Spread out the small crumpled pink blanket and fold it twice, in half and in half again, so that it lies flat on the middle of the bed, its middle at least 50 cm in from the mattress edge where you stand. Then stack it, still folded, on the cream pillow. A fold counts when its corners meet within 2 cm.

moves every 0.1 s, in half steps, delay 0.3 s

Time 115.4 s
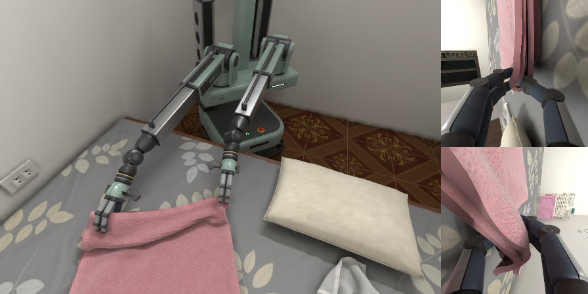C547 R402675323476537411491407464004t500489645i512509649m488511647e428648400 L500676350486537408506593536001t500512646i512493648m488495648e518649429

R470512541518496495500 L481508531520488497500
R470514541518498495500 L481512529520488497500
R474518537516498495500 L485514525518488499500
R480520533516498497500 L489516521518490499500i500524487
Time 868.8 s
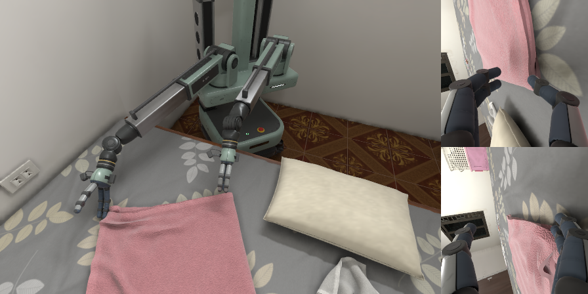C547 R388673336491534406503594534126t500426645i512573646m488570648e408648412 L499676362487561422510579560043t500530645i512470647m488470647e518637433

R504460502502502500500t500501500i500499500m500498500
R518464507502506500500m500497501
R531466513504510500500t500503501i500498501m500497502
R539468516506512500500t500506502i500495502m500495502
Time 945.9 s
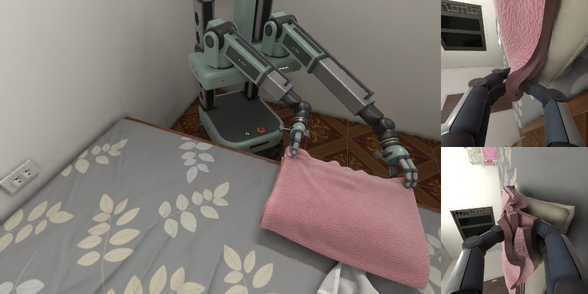C547 R569665394468524409508597523009t500487645i512513646m488514646e571640464 L664664359502528404499596528005t500515647i512492648m488494647e650640438

R515518511500504500500i500493497 L505516512502504500500
R514516509 L504514510502504500500
R508512506500502500500m500496498 L504508506
hold
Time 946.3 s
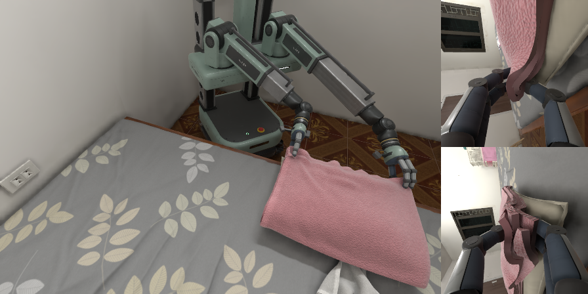C547 R571667395466524409508597523008t500487645i512513646m488512646e574642465 L665667361500530404500596530005t500515647i512492648m488494647e652642439

hold
hold
hold
hold
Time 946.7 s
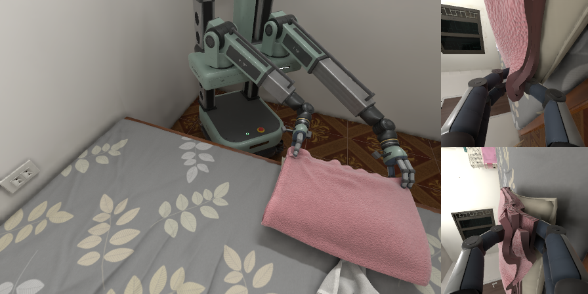C547 R573668396465524409508597522008t500486645i512513646m488510645e576643465 L665668362498530405500595530005t500515647i512491648m488494647e653643440

hold
hold
R500502500
hold
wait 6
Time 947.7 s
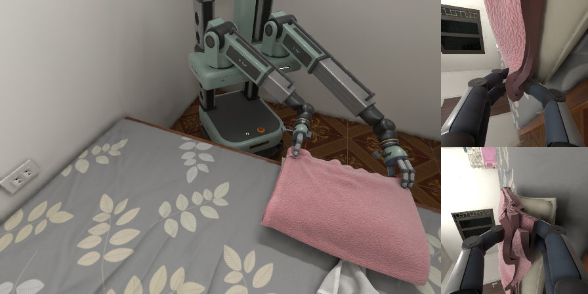C547 R573668396465524409509597522008t500487645i512513646m488511645e576643465 L665668362498530405500595530005t500515647i512491648m488494647e653643440

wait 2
R500500500 L500498500
R500498498t500507497i500495498m500498499 L500496500t500489495i500508496m500506497
R500496498t500500499i500501499m500503500 L498494500t500495497i500501497m500498498
R500494500t500494500i500506500m500507501 L498492500t500499499i500496499m500493500
R500494504t500490501i500509500m500510501 L500492504t500504499i500492499m500489499
R502496508m500510501 L500494510
R505498514t500489500i500509500m500514501 L501496518t500508499i500490499m500489499
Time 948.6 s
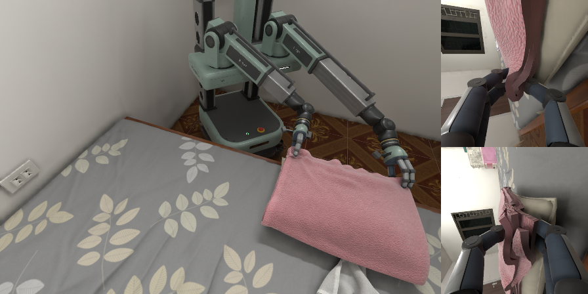C547 R573668396465524409508597522010t500486645i512514646m488512646e576643465 L665668362498530405500595530006t500515646i512490647m488493647e653642440

R507500518t500494500i500505500m500513501 L499498522i500494500m500494500
R509504524t500495500i500505500m500515501 L499502530t500506500i500494500m500494500
R509506528t500496500i500506500m500515500 L500504536t500506500i500494500m500495500
R512506533t500496500m500506500 L500506542
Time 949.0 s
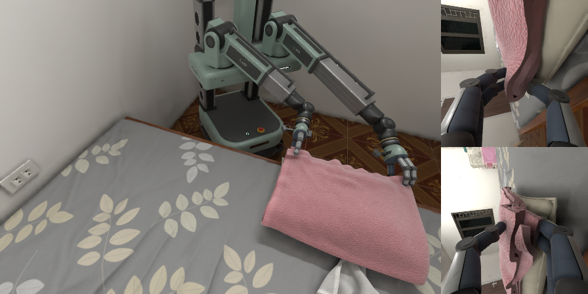C547 R573667397465524409508597522028t500476646i512523646m488520646e576643466 L665667363498530405500595530019t500519645i512482646m488482646e653641441

R516504539t500494500i500506500 L500504548t500505500i500495500m500494500
R518500545m500498500 L501502554
R516498545t500495500i500505500m500501500 L501500556t500505500i500495500m500495500
R516496543m500501500 L501496552
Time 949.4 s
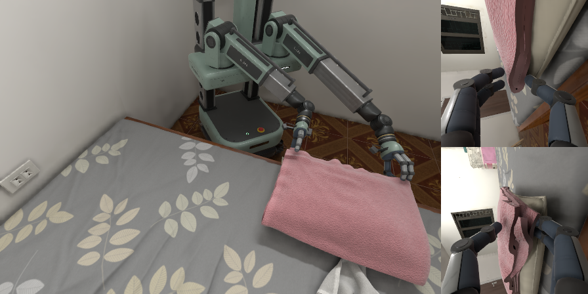C547 R575669403465524409508597522046t500469646i512530647m488536647e578644471 L665668370498530405500595530035t500527645i512474646m488475646e653642448

R512494535 L500494544
R509494524 L501494530
hold
hold
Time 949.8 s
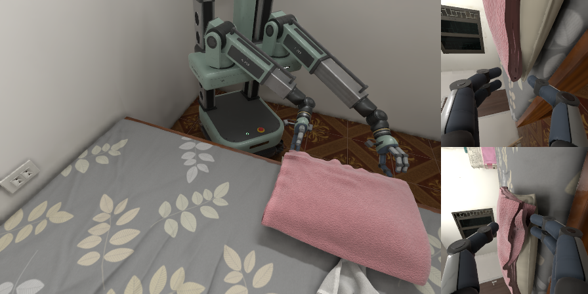C547 R578669411465524409508597522054t500464646i512535647m488535647e580643478 L665668379498530405500595530044t500531645i512470646m488470646e652642457

hold
hold
hold
hold
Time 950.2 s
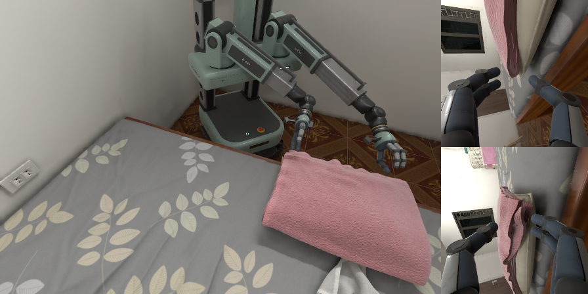C547 R579668413465524409508597522054t500464646i512535646m488535647e580643479 L666668382498530405500595530046t500532645i512469646m488470646e652641459

R498500498
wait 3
R504488494510500496500
R509476486520502493500
R513466481525502489500
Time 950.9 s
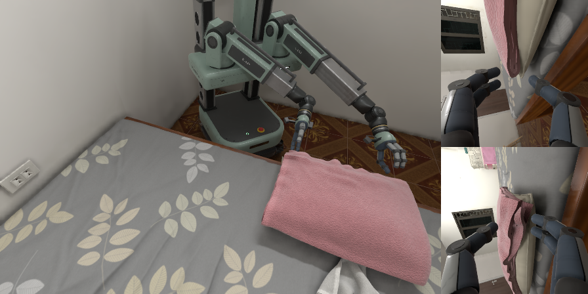C547 R579668412465524409508597522054t500464646i512535646m488535647e580643479 L666668382498530405500595530046t500532645i512469646m488470646e652641459

R517464479527502489500
R515464479529502489500
R515466479527500489500
R511476485520500491500
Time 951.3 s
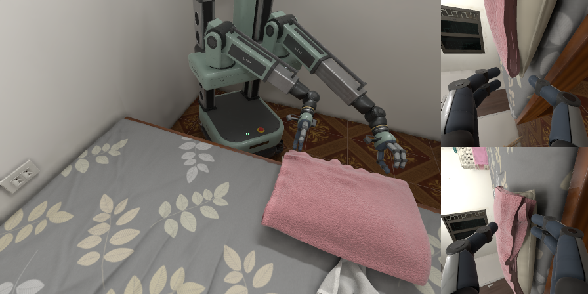C547 R581664410465537414514593534055t500464646i512535646m488535647e581633474 L666668382498530405500595530046t500532645i512469646m488470646e652641459

R506486492
hold
hold
hold
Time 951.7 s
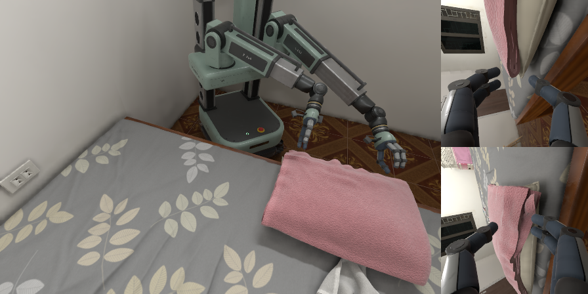C547 R583660407467550420518587546055t500464646i512535646m488535647e582624469 L666668382498530405500595530046t500532645i512469646m488470646e652641459

R490510498
R480522497
R474532495
R474532493
R480520491
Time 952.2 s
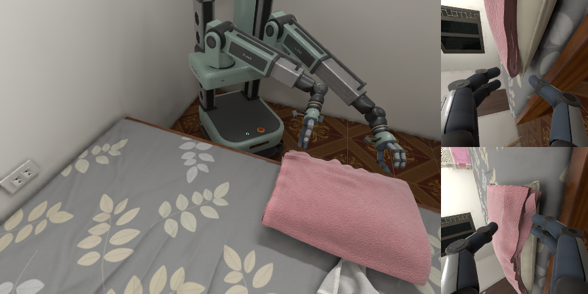C547 R583660407467550420519587546055t500464646i512535646m488535647e582624469 L666668382498530405500595530046t500532645i512469646m488470646e652641459

R485504487
R489494484
R491492484
R491490484
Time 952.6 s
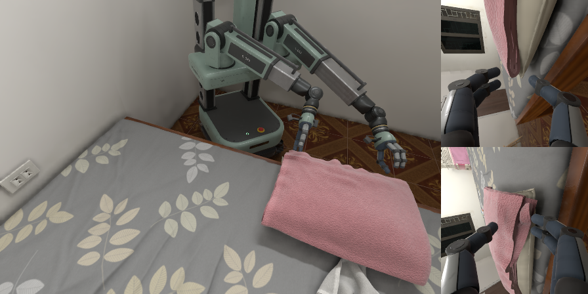C547 R579666406467550420519587546055t500464646i512535646m488535647e579628469 L666668382498530405500595530046t500532645i512469646m488470646e652641459

R491490484
R493490484
R493490484
hold
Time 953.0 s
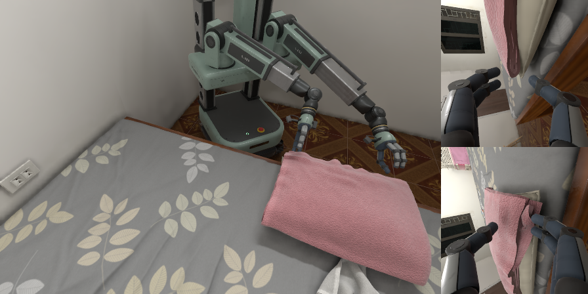C547 R577665403467550420519587546055t500464646i512535647m488535647e577627466 L666668382498530405500595530046t500532645i512469646m488470646e652641459

hold
hold
hold
R502502506
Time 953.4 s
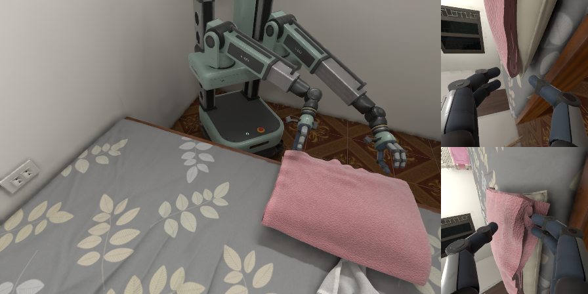C547 R576663401467550420519587546055t500464646i512536646m488535647e576626464 L666668382498530405500595530046t500532645i512469646m488470646e652641459

R507504514
R511506519
R513504521
R515494521
R517484521
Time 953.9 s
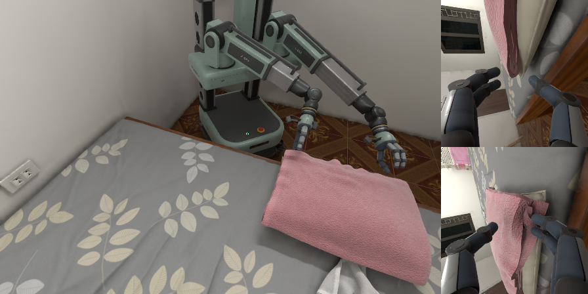C547 R577664402467550420519587546055t500464646i512536646m488535647e577627466 L666668382498530405500595530046t500532645i512469646m488470646e652641459

R519476521
R519474519
R513480513
hold
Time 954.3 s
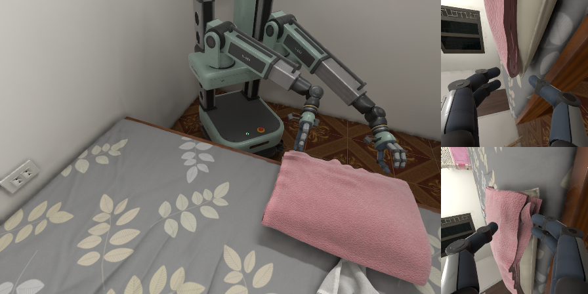C547 R580662406467550420519587546055t500464646i512536646m488535647e579625469 L666668382498530405500595530046t500532645i512469646m488470646e652641459

R502496502
hold
hold
hold
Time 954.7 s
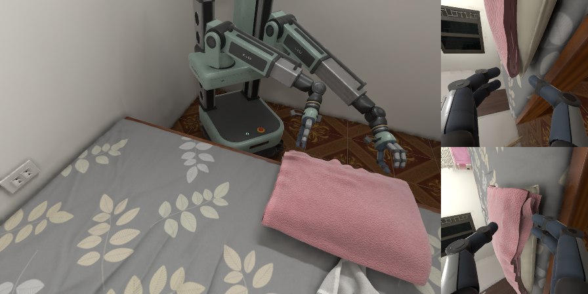C547 R581660408467550420519587546055t500464646i512536646m488535647e581624470 L666668382498530405500595530046t500532645i512469646m488470646e652641459

R496514508486500507500
R493530518471498511500
R491544526461498516500
R491544526459498516500
R495532520471498511500
hold
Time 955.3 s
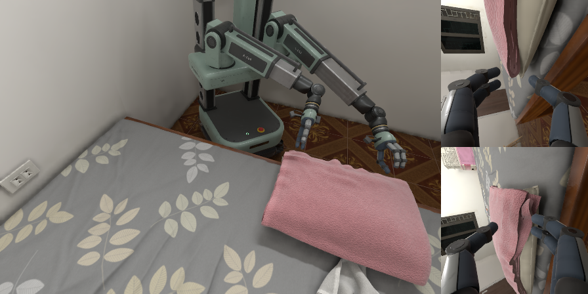C547 R581662409466543416516590540055t500464646i512536646m488535647e581628472 L666668382498530405500595530046t500532645i512469646m488470646e652641459

hold
hold
hold
R467496512500504500500t500503500i500498500m500498500
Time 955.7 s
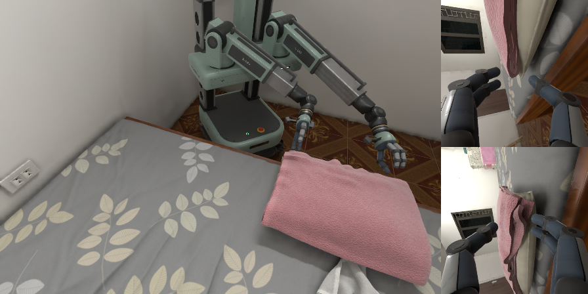C547 R580668412465524410509597523055t500464646i512536646m488535647e581643478 L666668382498530405500595530046t500532645i512469646m488470646e652641459

R433492523500508500500t500506499i500495499m500495499
R409490532500510500500t500502500i500499500m500499500
R403492529500512500500t500505500i500496500m500496500
R406496501498512502500t500501500i500499500m500499500
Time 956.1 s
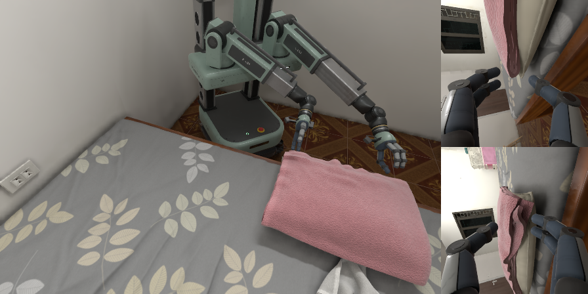C547 R577668413464524410509597522053t500465646i512535647m488535647e578642480 L666668382498530405500595530046t500532645i512469646m488470646e652641459

R410502466494514504500t500500501i500500501m500500501
R413506442490516504500t500499500i500499500m500499500
R421508436490516504500
R444504455
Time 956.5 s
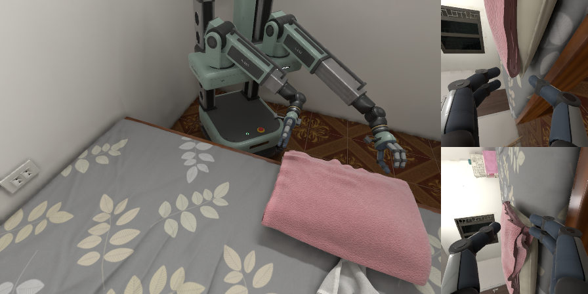C547 R561667416458523412510597521046t500469645i512532646m488532646e566642480 L666668382498530405500595530046t500532645i512469646m488470646e652641459

R471502475i500499500
hold
hold
hold
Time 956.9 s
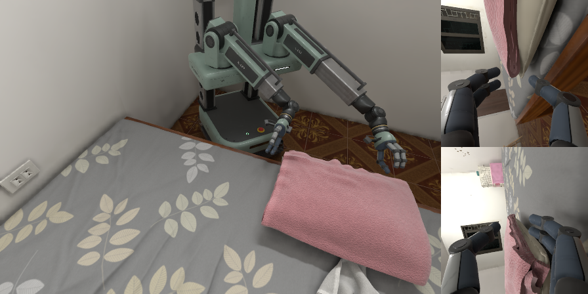C547 R549668407451518415509598515046t500468645i512531646m488531646e561645472 L666668382498530405500595530046t500532645i512469646m488470646e652641459

R491490480502496500500
R484484461504492496500
R477478443504486494500
R475476437506484494500
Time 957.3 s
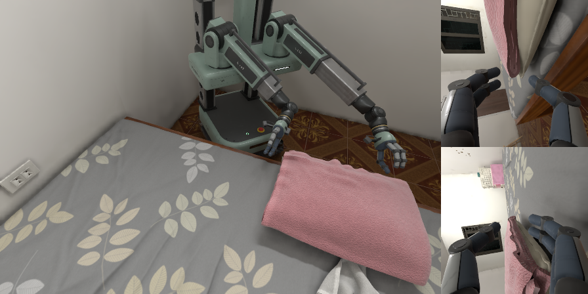C547 R548668406451518415509598515046t500468645i512531646m488531646e561645472 L666668382498530405500595530046t500532645i512469646m488470646e652641459

R475476435506480496500
R475476433506478496500
R475476435504476496500
R475476437504474496500
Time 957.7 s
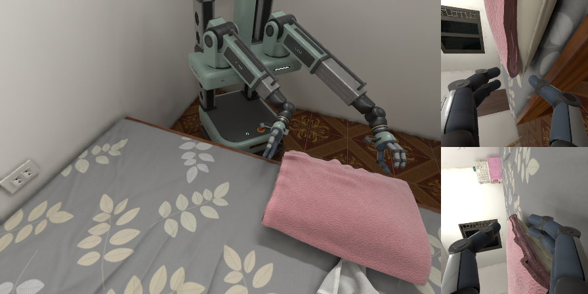C547 R544665397458522412510598519046t500468645i512531646m488531646e553640465 L666668382498530405500595530046t500532645i512469646m488470646e652641459

R477478439506472498500
R479478443506470500500
R481480447506468502500
R484484453504466502500
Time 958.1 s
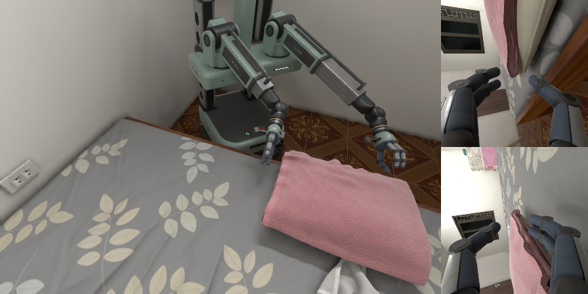C547 R541661387469525408510597523046t500468645i512531646m488531646e546636461 L666668382498530405500595530046t500532645i512469646m488470646e652641459

R486486459504464502500
R490488464504462504500
R493490472506462504500
R497494478506460506500
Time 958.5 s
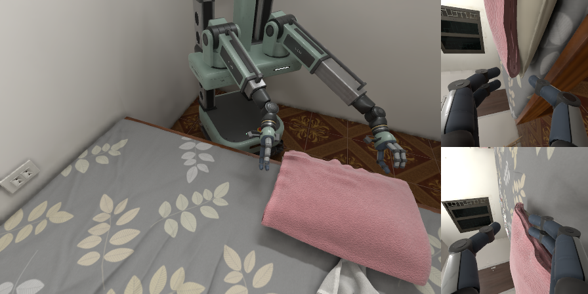C547 R538658376489528405504596528046t500468645i512531646m488531646e532631454 L666668382498530405500595530046t500532645i512469646m488470646e652641459

R499496486506460506500
R504498492504458506500
R508500500504456506500
R512504507506456506500
